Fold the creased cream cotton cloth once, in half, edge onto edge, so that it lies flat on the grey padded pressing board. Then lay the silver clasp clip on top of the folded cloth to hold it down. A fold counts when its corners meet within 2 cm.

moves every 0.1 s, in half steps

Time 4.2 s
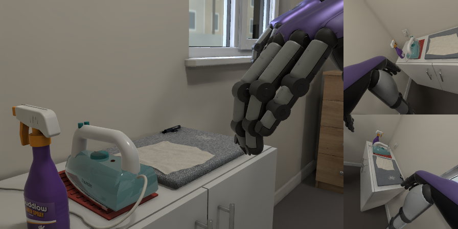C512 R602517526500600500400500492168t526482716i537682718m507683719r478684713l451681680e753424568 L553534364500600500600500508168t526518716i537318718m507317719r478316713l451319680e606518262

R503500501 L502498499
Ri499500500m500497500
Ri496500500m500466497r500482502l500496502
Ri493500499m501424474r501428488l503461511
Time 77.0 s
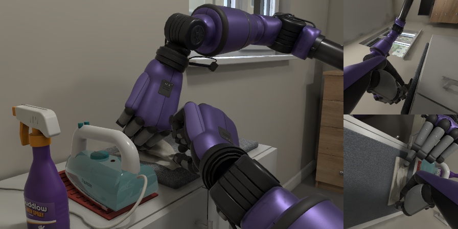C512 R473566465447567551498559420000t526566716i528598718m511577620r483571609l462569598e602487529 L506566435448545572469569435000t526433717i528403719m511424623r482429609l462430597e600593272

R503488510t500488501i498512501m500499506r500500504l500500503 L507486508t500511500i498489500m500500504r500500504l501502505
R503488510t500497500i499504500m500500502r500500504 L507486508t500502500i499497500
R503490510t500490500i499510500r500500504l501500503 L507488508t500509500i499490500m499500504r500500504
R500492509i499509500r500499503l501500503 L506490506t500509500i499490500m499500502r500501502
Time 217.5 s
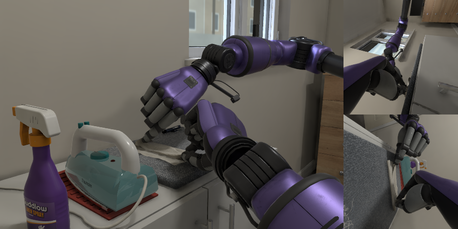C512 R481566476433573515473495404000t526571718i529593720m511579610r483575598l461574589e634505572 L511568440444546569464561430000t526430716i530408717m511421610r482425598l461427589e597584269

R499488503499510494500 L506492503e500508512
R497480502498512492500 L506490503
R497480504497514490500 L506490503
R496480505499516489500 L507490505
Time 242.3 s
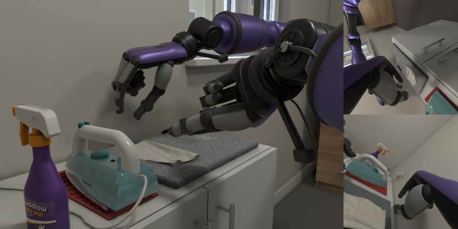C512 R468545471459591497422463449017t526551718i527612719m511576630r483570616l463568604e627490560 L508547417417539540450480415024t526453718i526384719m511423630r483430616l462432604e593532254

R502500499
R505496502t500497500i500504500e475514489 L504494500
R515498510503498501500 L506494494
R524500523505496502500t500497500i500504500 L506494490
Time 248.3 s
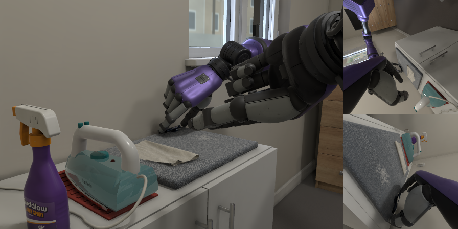C512 R500570523451579537439499421074t526511718i526644720m511579610r482575598l461573589e659515586 L518537391417538540450480416024t526453718i526384719m511423630r483430616l462432604e604530230

R500496496t500504500i500504499m500498515r500497511l501497508
Rt500503500i500505499m500502513r500497514l502496513
R501496497i500504500m500500510r500498511l501497510
Rm500499506r500498505l501499506
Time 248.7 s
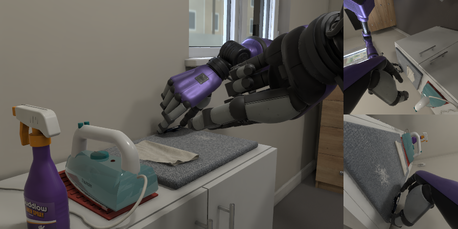C512 R499570523452579538439500421073t526514718i526649719m511578627r482571613l463568602e658514586 L518537391417538540450480416024t526453718i526384719m511423630r483430616l462432604e604530230

Rr500500503
Rt500504500i500496500
Ri500497500m500500499r500501500
Rm500500501r500500501
Rt500503500i500497500m500500499r500500499
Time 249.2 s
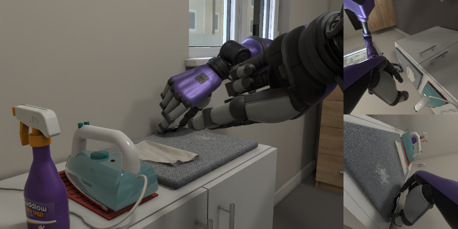C512 R499569523451579538439500421068t526517718i526647720m511576630r483571615l463568604e658514586 L518537391417538540450480416024t526453718i526384719m511423630r483430616l462432604e604530230

Rt501507500i501493500m500500495r500500495l500501496
Rt500501500i500500499m500499500r500499500l500500501
Rt500505500i500496500m500500501r500500501l501500500
Rt500509500i500491500m500500496r500501496l501501497
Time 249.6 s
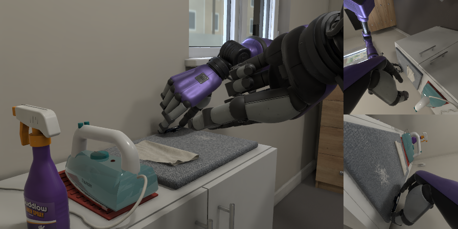C512 R499569523451579538439500421064t526520718i527644719m511576628r483570614l463568603e658514586 L518537391417538540450480416024t526453718i526384719m511423630r483430616l462432604e604530230

Rt501513499i501487500m500499494r500500495
Rm500500494r500500495l501501496
Rt501515499i501486499m500500494r500501495l501501496
Ri501486499m500500495r500501495l501501496
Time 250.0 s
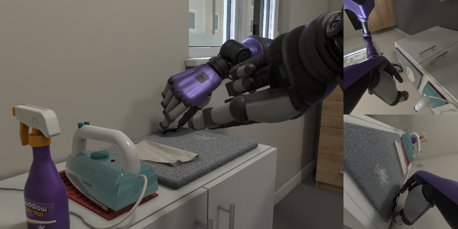C512 R499568523451579538439500421056t525525717i526639719m511576620r483571608l463570597e658514586 L518536391417538540450480416024t526453718i526384719m511423630r483430616l462432604e604530230

Rt502510499i501490499m500500495r500501495l500501496
Rt502506500i501493500m500501495r500501496l500501496
Rt502503500i501495500r499502497l500501497
Rt503501500i501497500m500502497r499502497l500501497
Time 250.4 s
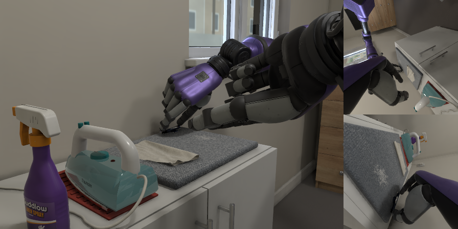C512 R499568523451579538439500421047t524532717i526633719m511577613r483572602l463572592e658514586 L518537391417538540450480416024t526453718i526384719m511423630r483430616l462432604e604530230

Rt503500500i501499500r499502498l500501499
R502508503t503498500i501500500m500500502r500501501l500499501
R504500503t503497501i501501500m500499505r500500504l501498504
R504494503500500500500t502497501m500499506r500499503l501499503
R504494500505500504500t501495501i500503501m500499506r500499503l501498504
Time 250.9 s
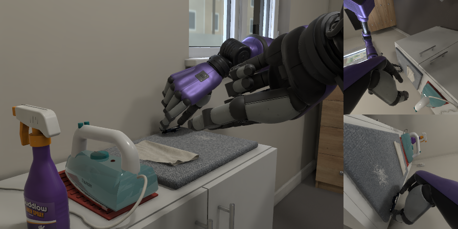C512 R499568523451579538439500421049t525530717i526635719m511577616r483573604l462571594e658514586 L518537391417538540450480416024t526453718i526384719m511423630r483430616l462432604e604530230

R505496497509500511500i500502500m500499509r500498508l501497505
R507502496514500517500t501489500i500510500m500500510r500498508l501497506
R507508496517500523500t500484500i500516500m500500508r500499508l501498505
R507514496518500524500r500500504l501500503
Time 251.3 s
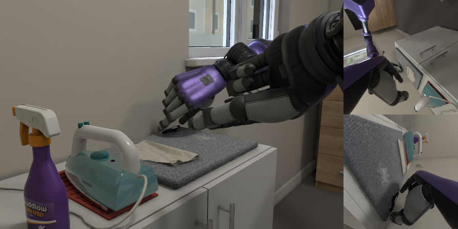C512 R499567523443569545438500421067t526518718i526646720m511576629r483570613l463567601e661517587 L518536391417538540450480416024t526453718i526384719m511423630r483430616l462432604e604530230

R509518495517498523500t500499500i500500499m500500501r500500503l500501502
R508518498515498519500t500499500i500501500r500500501l500501502
R506514499513498516500i500501500
R503510498t500498500
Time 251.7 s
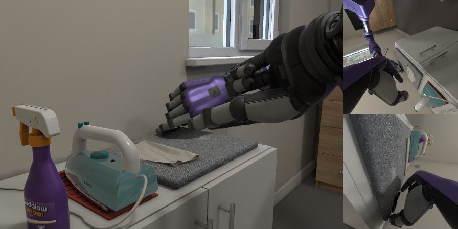C512 R500570523434554552438500422075t526513718i526651720m511576630r483570616l463568604e663523589 L518536391417538540450480416024t526453718i526384719m511423630r483430616l462432604e604530230

R503504498
R503500501
hold
hold
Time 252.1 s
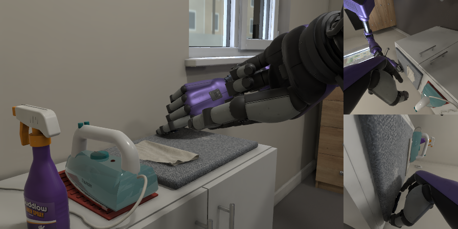C512 R500571523433553552439500421075t526512718i526651719m511576630r483570616l463568604e663523589 L518536391417538540450480416024t526453718i526384719m511423630r483430616l462432604e604530230

hold
R504498500500496500500i500499500
R504498500500494500500t500504500i500496500m500500498r500500498l500501499
Rt501507500i501493500m500499494r500500495l501501495
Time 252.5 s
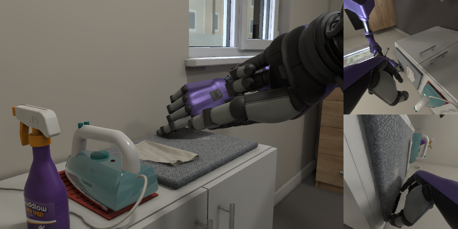C512 R500571522432553550441500420074t526513718i526650719m511576629r483570615l463568604e664524590 L518537391417538540450480416024t526453718i526384719m511423630r483430616l462432604e604530230

R503498501500498500500t500502500i500497500m500500501r500500501l500500501
Rt500501500i500498500m500500502r500500502l500499502
Ri499501500m500501503r500500503
Rt500503500i500498500
R502498499t500502500i500497500
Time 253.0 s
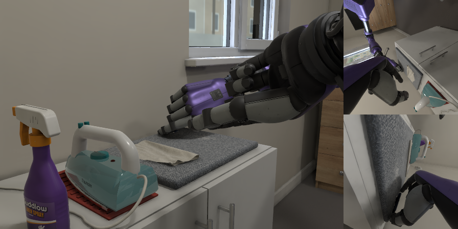C512 R500571522432553550441500419068t526517718i526646719m511576629r483570615l463568604e665524590 L518537391417538540450480416024t526453718i526384719m511423630r483430616l462432604e604530230

Rt501505500i501493500m500500496r500501496l500501497
Rt501508500i501491500m500499494r500500495l501501495
Rm500499494r500500495
Rt500508499i500492499m500500494r500500495l501501496
